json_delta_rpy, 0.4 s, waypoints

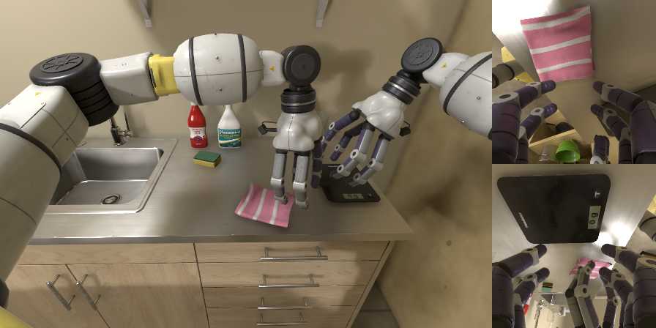R 830 -6 1022, -18 44 -88, -93 -37 0, 120, tips 30 -72 235, 29 73 235, -29 72 235, -29 -72 235. L 704 81 985, -5 -15 -99, 99 -13 -3, 80, tips 29 53 235, 29 -53 234, -29 -52 234, -29 52 234. Camera 155 33 1408, 78 31 -54, 37 -93 0

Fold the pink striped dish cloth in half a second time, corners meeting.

{"right": {"position": {"x": 0.0, "y": 0.0, "z": -0.1}, "thumb": {"thumb_x": 0.0, "thumb_y": -0.2, "thumb_z": 0.0}, "index": {"index_x": 0.0, "index_y": 0.3, "index_z": 0.0}, "middle": {"middle_x": 0.0, "middle_y": 0.3, "middle_z": 0.0}, "ring": {"ring_x": 0.0, "ring_y": -0.3, "ring_z": 0.0}}, "left": {"position": {"x": -7.8, "y": -2.7, "z": -23.6}, "rotation": {"roll": 0.2, "pitch": 0.9, "yaw": -3.3}, "grip": 0.34, "thumb": {"thumb_x": 0.0, "thumb_y": -6.2, "thumb_z": 0.0}, "index": {"index_x": 0.0, "index_y": 5.0, "index_z": 0.0}, "middle": {"middle_x": 0.0, "middle_y": 5.0, "middle_z": 0.0}, "ring": {"ring_x": 0.0, "ring_y": -5.0, "ring_z": 0.0}}}
